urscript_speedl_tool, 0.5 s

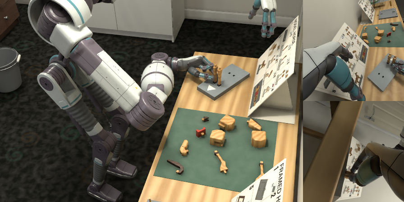R 190 1235 1551, 70 14 -70, 72 -18 67, 0, tips 21 46 153, 25 70 155, 9 56 78. L 398 1042 1650, -23 97 -1, -29 -6 96, 119, tips 21 14 152, 30 -130 154, 6 -130 154. Camera 1290, -5 66 75, 100 7 0

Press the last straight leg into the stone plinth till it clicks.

speedl(in_tool([0.005, -0.001, 0.000, 0.00, 0.00, 0.00]), a=5) # right
rq_move(254) # right
set_thumb([0.000, 0.000, 0.000]) # right
set_index([0.000, 0.000, 0.000]) # right
set_middle([0.000, 0.000, 0.000]) # right
speedl(in_tool([0.000, 0.000, 0.000, 0.00, 0.00, 0.00]), a=5) # left
rq_move(0) # left
set_thumb([0.000, 0.000, 0.000]) # left
set_index([0.000, 0.000, 0.000]) # left
set_middle([0.000, 0.000, 0.000]) # left
